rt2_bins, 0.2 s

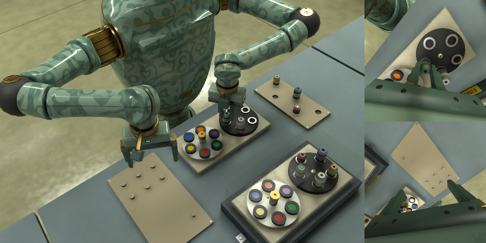R 431 -299 1042, 0 0 -100, -49 -87 0, 108. L 353 26 921, 0 0 -100, 83 56 0, 25. Camera 936 -494 1764, -58 34 -74, 58 81 -8

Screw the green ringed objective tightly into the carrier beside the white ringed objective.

0 128 128 128 128 128 128 5 128 128 128 128 128 66 211
